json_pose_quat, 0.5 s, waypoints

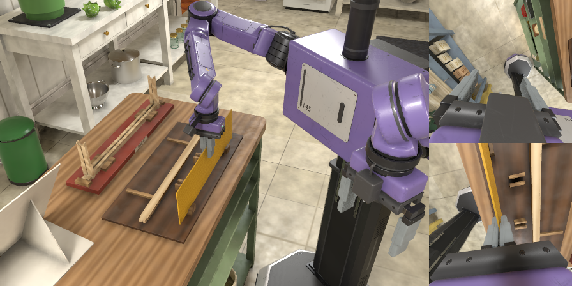R 370 -204 116, 0 0 -100, 62 -79 0, 7. L 423 407 403, 0 0 -100, 0 -100 0, 94. Base. Camera 854 673 899, -40 -69 -60, -86 51 -2
{"right": {"position": [0.370, -0.204, 0.116], "rotation": [0.002, -0.945, -0.327, 0.002], "gripper": 0.007}, "left": {"position": [0.423, 0.407, 0.403], "rotation": [0.000, 1.000, 0.000, 0.000], "gripper": 0.094}, "base": [0.000, 0.000, 0.000]}

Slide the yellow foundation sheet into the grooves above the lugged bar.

{"right": {"position": [0.380, -0.234, 0.226], "rotation": [-0.003, -0.945, -0.327, 0.001], "gripper": 0.000}}
